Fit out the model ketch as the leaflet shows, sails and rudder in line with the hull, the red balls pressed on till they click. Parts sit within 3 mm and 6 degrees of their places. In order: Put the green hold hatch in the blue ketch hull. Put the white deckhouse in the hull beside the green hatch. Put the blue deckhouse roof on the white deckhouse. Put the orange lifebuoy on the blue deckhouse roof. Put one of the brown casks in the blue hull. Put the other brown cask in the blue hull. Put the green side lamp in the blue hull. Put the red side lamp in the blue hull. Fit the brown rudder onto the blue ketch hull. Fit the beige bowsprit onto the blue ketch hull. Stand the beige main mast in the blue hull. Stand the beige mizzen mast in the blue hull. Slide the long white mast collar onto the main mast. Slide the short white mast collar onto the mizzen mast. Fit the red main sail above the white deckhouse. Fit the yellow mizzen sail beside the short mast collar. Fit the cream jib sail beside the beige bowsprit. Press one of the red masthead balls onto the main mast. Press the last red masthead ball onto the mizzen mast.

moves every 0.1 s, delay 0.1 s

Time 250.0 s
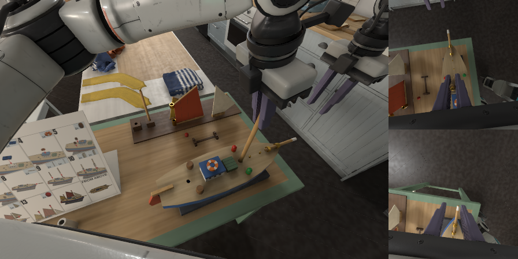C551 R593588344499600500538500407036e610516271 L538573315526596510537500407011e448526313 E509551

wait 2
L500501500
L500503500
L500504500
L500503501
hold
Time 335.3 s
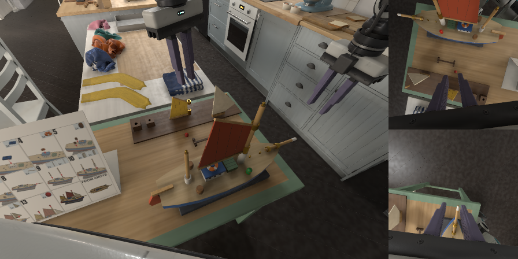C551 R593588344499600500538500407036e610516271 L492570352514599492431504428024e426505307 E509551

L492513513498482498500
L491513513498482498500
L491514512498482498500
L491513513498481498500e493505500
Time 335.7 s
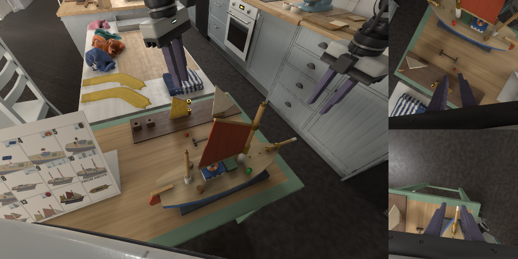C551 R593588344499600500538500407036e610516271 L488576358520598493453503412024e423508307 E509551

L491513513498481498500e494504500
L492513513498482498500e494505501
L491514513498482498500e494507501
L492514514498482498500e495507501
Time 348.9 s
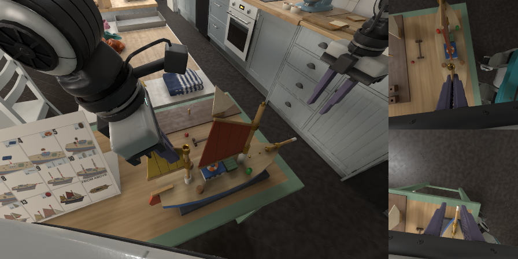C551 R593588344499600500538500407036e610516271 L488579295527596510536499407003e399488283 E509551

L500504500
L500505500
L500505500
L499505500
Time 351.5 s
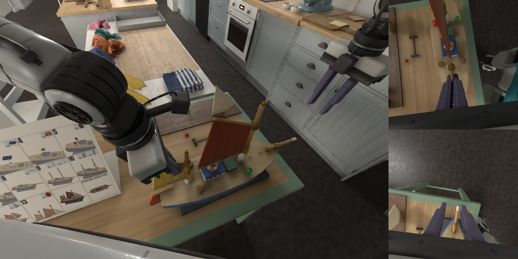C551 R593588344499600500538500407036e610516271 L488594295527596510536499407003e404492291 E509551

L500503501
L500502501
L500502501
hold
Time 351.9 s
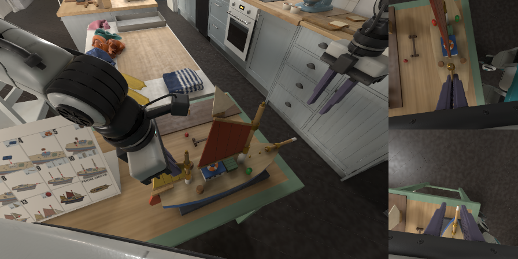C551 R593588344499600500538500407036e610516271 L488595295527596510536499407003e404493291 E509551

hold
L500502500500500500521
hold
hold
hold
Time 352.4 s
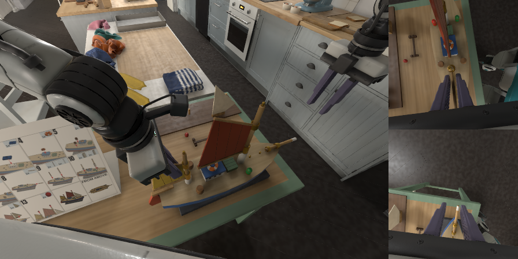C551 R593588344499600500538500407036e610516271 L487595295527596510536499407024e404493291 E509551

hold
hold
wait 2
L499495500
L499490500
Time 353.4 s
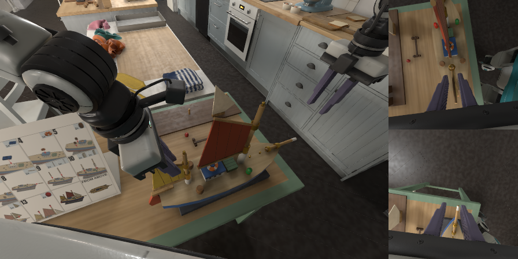C551 R593588344499600500538500407036e610516271 L487587294528596510536499407024e399492287 E509551

L498493500
L499495500
L497491500
L494484499e491496489
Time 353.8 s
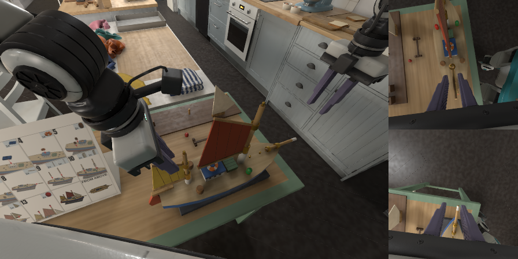C551 R593588344499600500538500407036e610516271 L485584294527596510536499407024e397492285 E509551

L492474497
L490467496
L491472497
L494480498
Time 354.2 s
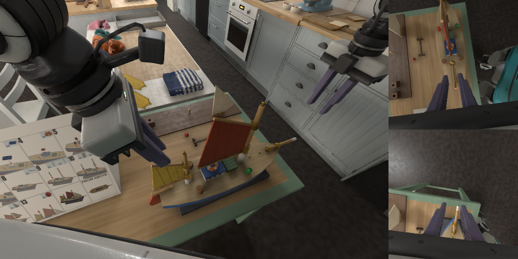C551 R593588344499600500538500407036e610516271 L482572293528596510536499407024e390492278 E509551

L496488499
L498493499
hold
hold
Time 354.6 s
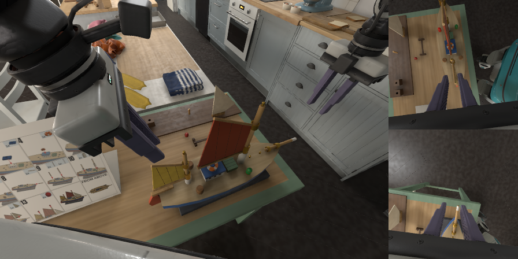C551 R593588344499600500538500407036e610516271 L481568292528596510536499407024e388492276 E509551

hold
hold
B499500501
B499500508
B500500520
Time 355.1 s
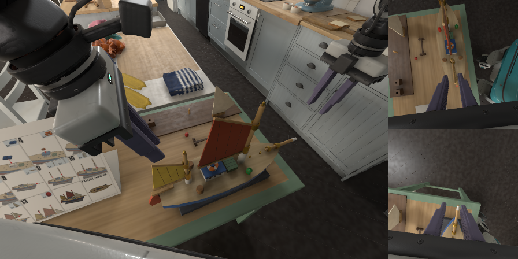C551 R593588344499600500538500407036e610516271 L481568292527596510536499407024e388492276 E509551

R499498501 L499497500 B501500534
R498498501 L499498501500499500500 B500500547
L499499500 B500500558
R499499500 B500500566
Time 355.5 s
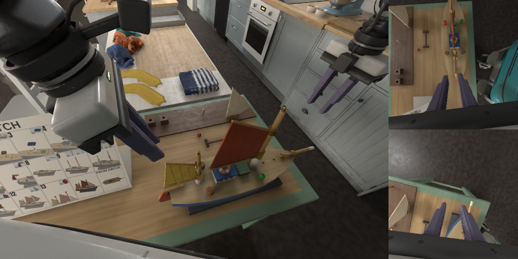C551 R593588344499600500538500407036e610516271 L480567292527596510537499407024e388492276 E509551

R499500501 B500500571
B500500572
L499500500 B500500571
B500500566
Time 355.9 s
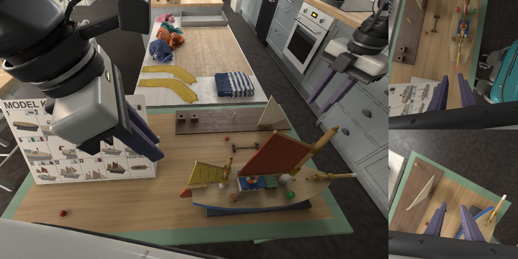C551 R592588344499600500538500407036e609516271 L480567292527596510537499407024e388492276 E509551

B500500559
B500500549
R501500500 B500500537
R501500499 L501500500 B500500524
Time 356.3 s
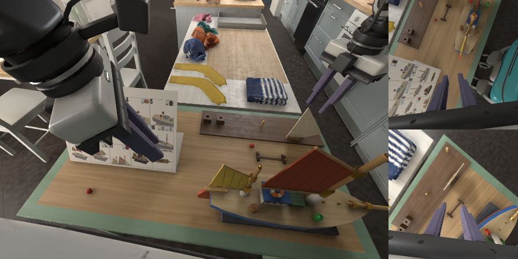C551 R593588344499600500538500407036e609516271 L480567292527596510537499407024e388492276 E509551

hold
R502502499 L502503500
hold
L500501500
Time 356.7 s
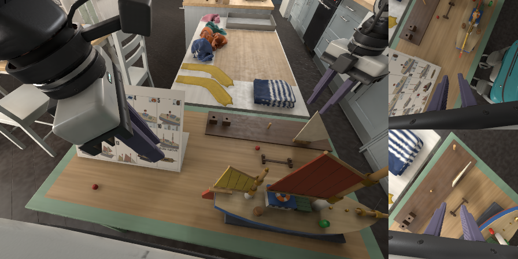C551 R593588344499600500538500407036e610516271 L481568292527596510537499407024e388492277 E509551

hold
hold
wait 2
E492499
E468497
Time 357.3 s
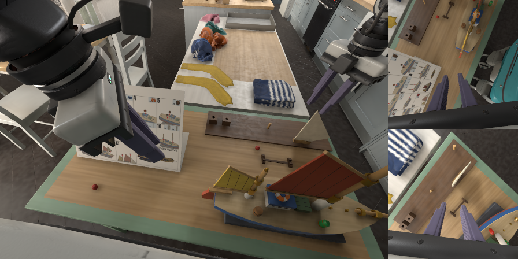C551 R593588344499600500538500407036e610516271 L480568292527596510537499407024e388492276 E509551

E435494
E404491
E385490
E383490
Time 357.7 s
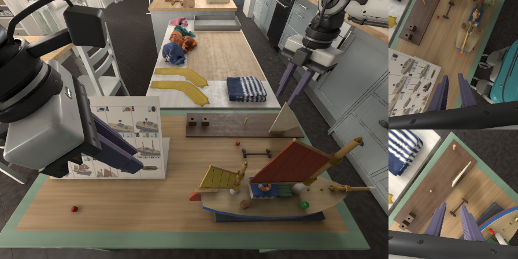C549 R557589366499600500562500422036e594516300 L464568284523596517562499421024e380492243 E493549

E400491
E433494
hold
hold
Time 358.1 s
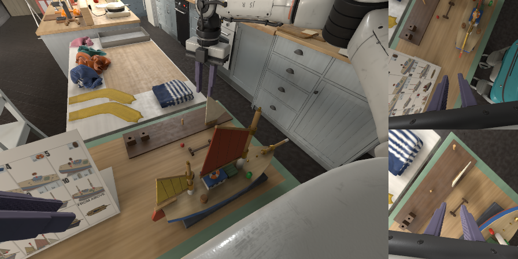C547 R500589378499600499588500453036e560517332 L446569266514596525588499452024e385493195 E470547

hold
hold
hold
hold
R502500504500503500494
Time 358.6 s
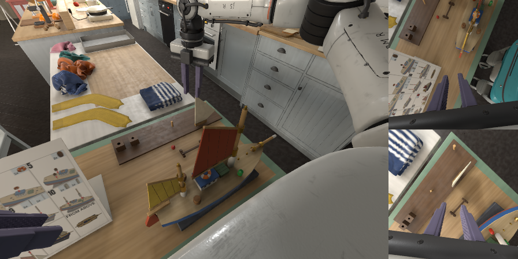C547 R496589378499600499589500455036e557517334 L445569265514596526589499455024e386493192 E468547

R505500508500508500500
R509502512500512500500
R511504514500515500504
R512506516500516499500
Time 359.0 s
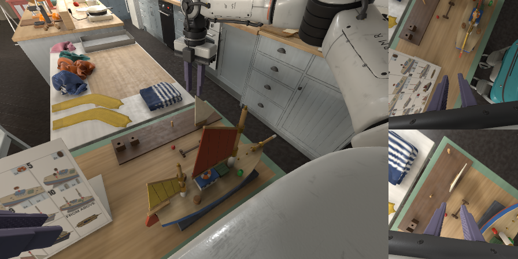C547 R499590383499600499581500441030e557518334 L445569265514596526589499455024e386493192 E468547

R512507517500516499500
R511510517500516500500
R510514516501515500500
R508516514501512500500
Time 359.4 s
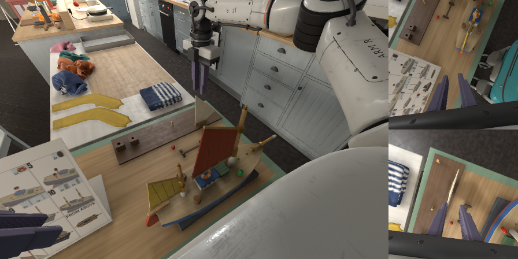C547 R504595390499600499564500423030e555521335 L445569265514596526589499455024e386493192 E468547

R505516511500510500500
R503513508500507500500
R502510506501504500500
R501506504501502500500
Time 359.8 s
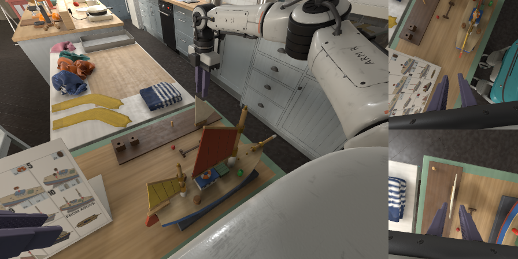C547 R505600394499600499555500417030e553525336 L445569265514596526589499455024e386493192 E468547

R501503502500502500500
hold
hold
hold
R500505500500499500494
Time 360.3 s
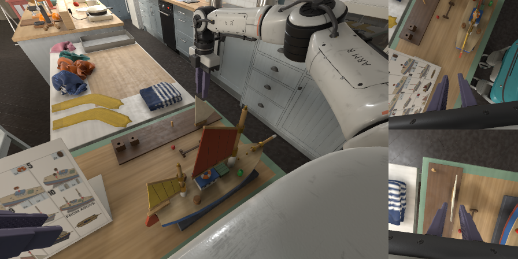C547 R505601394499600499554500416030e552525336 L445569265514596526589499455024e386493192 E468547

R500512500
R500518500
R500522501
R500525500
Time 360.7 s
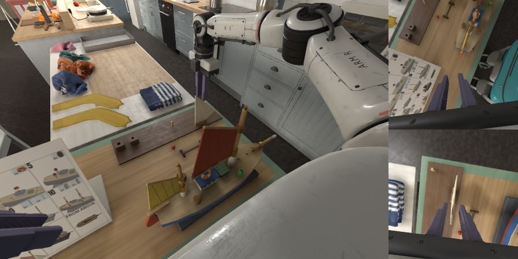C547 R505606394499600499554500416029e552528336 L445569265514596526589499455024e386493192 E468547

R500524500500500500494
R500521500
R499517500
R499512500
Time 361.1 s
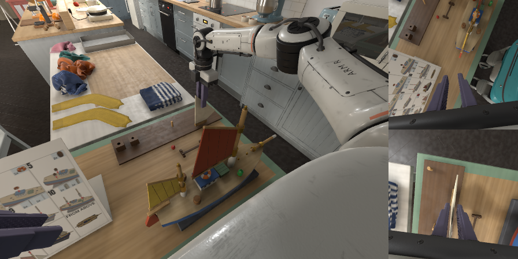C547 R506617394500600499554499416018e551534337 L445569265514596526589499455024e386493192 E468547

R500508500
R500504500
R500502500
hold
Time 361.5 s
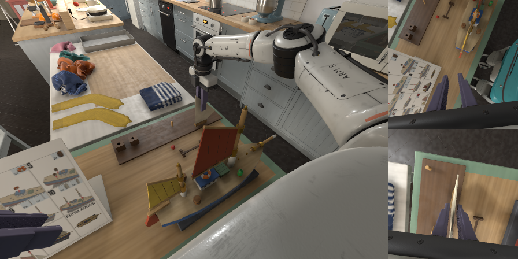C547 R505620394499600499554499416018e550535337 L445569265514596526589499455024e386493192 E468547

hold
hold
R500500500500500500493
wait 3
R500500499500500500496
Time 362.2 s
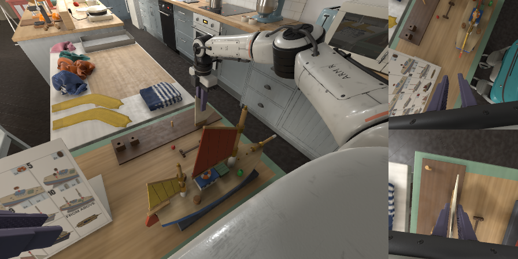C547 R505620394499600499554499416011e550535337 L445569265514596526589499455024e386493192 E468547

hold
R500500500500500500497
hold
hold
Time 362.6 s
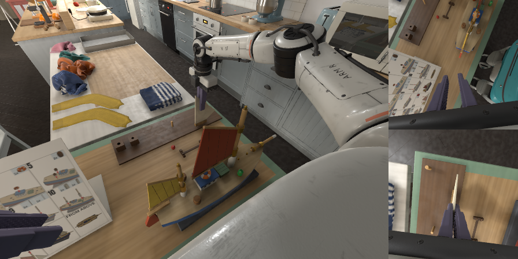C547 R505620394499600499554500416003e551535337 L445569265514596526589499455024e386493192 E468547

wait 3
R500496500
R501492500
R501490500
R500491500
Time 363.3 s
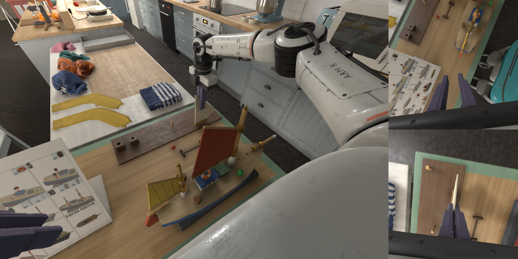C547 R506618394499600499554500416003e551533337 L445569265514596526589499455024e386493192 E468547

R499491501
R500490500
R502487496e507488499
R506484492
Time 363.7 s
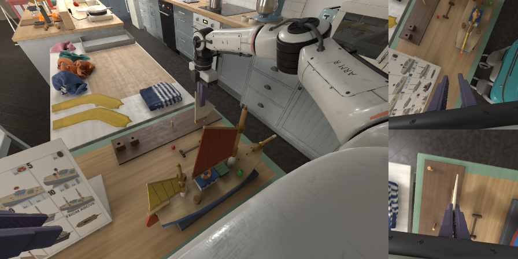C547 R506614394499600499554500416003e553530337 L445569265514596526589499455024e387493192 E468547

R510477487
R514471483
R515471478
R516475474
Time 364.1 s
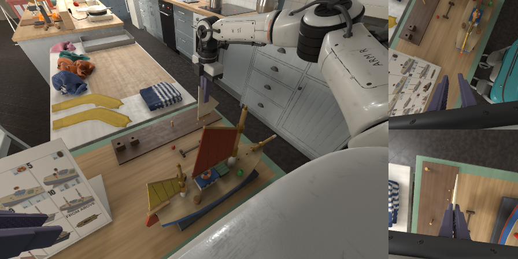C547 R510603388499600500554500416003e565523334 L445569265514596526589499455024e386493192 E468547

R516479470
R516481467
R517482465e532491486
R517482465e530493485
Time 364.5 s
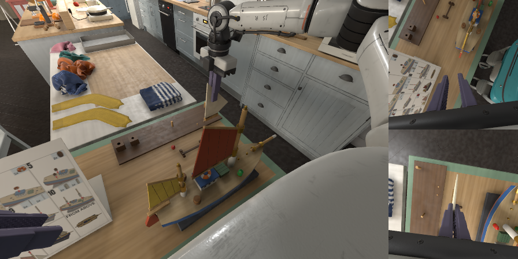C547 R517594374499600500554501416003e580518329 L445569265514596525589499455024e386493192 E468547

R517483466e529497486
R517484467
R516489467
R516495465
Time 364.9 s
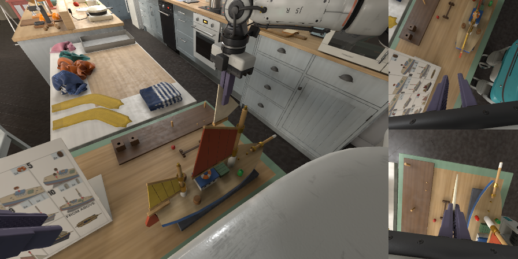C547 R525587360499600500554501416003e592518323 L445569265514596526589499455024e386493192 E468547

R517499464
R517502464
R517504463
R517505464
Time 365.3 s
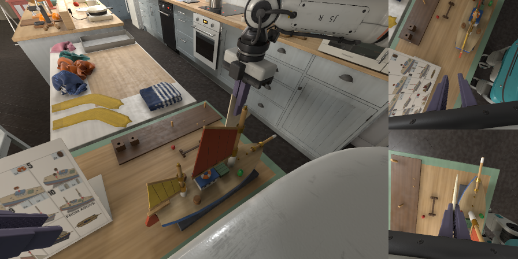C547 R531586346499600500554501416003e601523318 L445569265514596526589499455024e386493192 E468547

R515506469
R511507476
R508507482
R506505488
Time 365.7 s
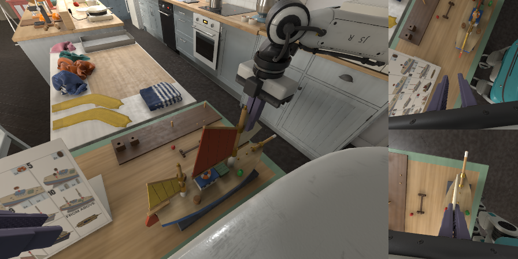C547 R538589332499600500554500416003e610531310 L445569265514596526589499455024e386493192 E468547

R504503493
R502502495
hold
hold
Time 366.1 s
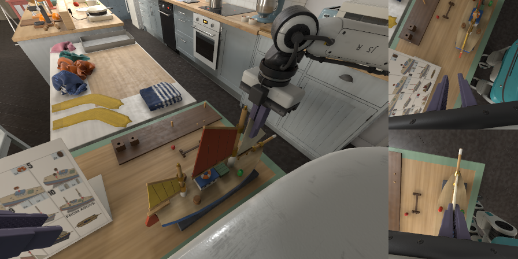C547 R539591328499600499554500416003e611532309 L445569265514596526589499455024e386493192 E468547

hold
R500502500
R500505501
R500505501
R500504501
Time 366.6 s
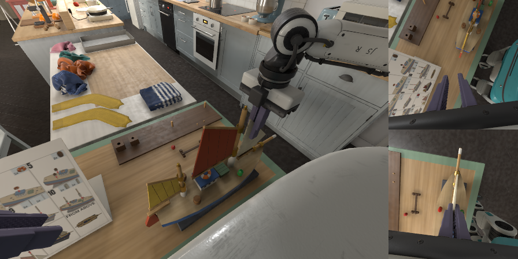C547 R539592329499600499554499416003e611533309 L445569265514596526589499455024e386493192 E468547

hold
hold
hold
R501501500
R501502500
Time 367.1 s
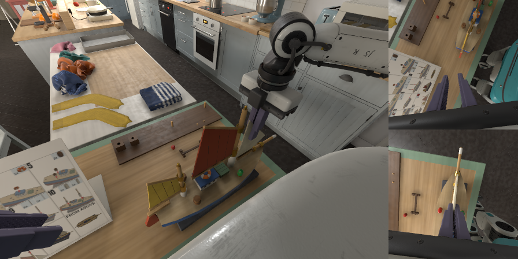C547 R540593329499600499554500416003e612533309 L445569265514596526589499455024e386493192 E468547

R501503500
R500503500
R500503500
R500503500
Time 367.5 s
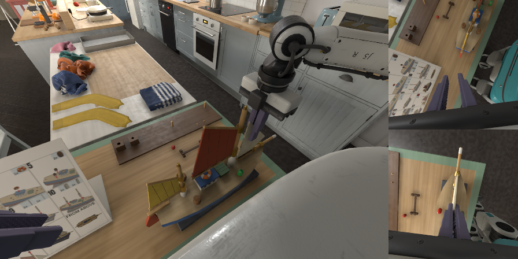C547 R540594329499600499554499416003e612533309 L445569265514596526589499455024e386493192 E468547

R500503500
R500502500
hold
hold
R500502500
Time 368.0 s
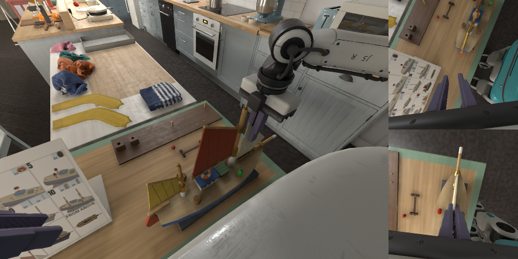C547 R540595329499600499554500416003e612534308 L445569265514596526589499455024e386493192 E468547

R500503500
R500503500
R500503500
hold
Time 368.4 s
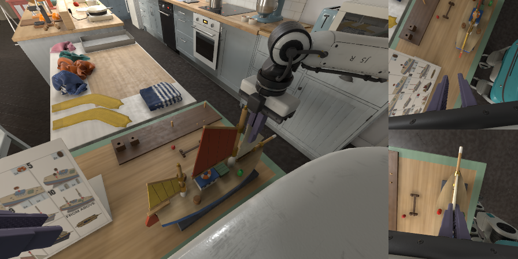C547 R540596329499600499554500416003e612534309 L445569265514596526589499455024e386493192 E468547

hold
R500502500500500500521
hold
hold
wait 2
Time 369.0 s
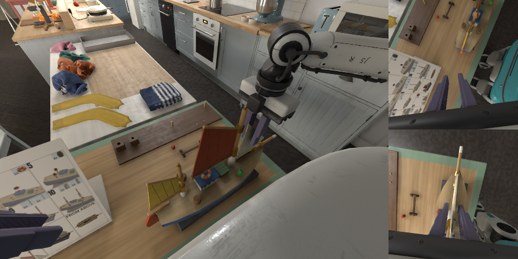C547 R540596329499600499554500416024e612534308 L445569265514596526589499455024e386493192 E468547

hold
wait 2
R501495500
R501489500
R501483500
